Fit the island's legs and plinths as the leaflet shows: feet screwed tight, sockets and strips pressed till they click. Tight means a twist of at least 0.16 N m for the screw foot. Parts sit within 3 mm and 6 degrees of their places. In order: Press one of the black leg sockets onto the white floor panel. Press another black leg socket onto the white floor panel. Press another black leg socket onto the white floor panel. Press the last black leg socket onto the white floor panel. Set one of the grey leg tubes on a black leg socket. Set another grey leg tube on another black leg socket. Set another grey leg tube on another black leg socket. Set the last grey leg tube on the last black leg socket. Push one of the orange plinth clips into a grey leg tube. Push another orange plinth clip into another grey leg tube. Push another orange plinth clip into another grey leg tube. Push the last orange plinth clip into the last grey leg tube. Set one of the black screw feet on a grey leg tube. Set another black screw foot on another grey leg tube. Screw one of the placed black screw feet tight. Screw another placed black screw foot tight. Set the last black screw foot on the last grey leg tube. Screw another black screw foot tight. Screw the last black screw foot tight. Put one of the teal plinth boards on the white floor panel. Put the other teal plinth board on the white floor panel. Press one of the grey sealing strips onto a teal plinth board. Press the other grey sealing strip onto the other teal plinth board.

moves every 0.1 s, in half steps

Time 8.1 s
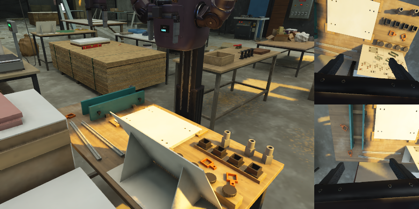C524 R425522537500600500576500435110e440448613 L504529467501600500576500435110e579457478

hold
hold
hold
hold
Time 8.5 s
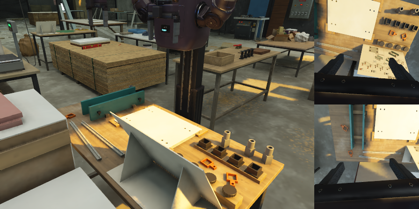C524 R427521537500600500576500435110e440448613 L505528467500600500576500435110e579457478

hold
hold
hold
hold
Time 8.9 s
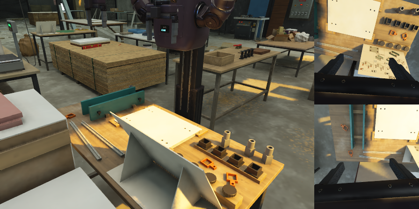C524 R425522537500600500576500435110e440448612 L504529467500600500576500435110e578457478

hold
hold
hold
R498500504500498500500
